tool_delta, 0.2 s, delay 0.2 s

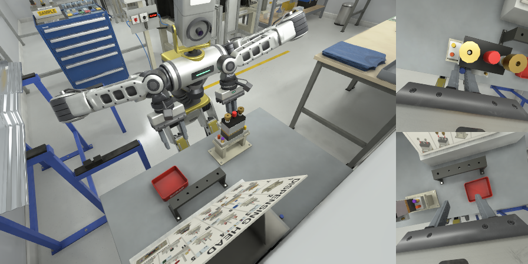R -98 491 422, 20 94 -28, -83 1 -56, 60. L 119 539 601, 15 96 -22, -83 0 -56, 13. Base. Camera 714, -3 73 68, 100 5 0

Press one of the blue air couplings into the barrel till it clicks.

R501500500500500500500 L500500499500500500499
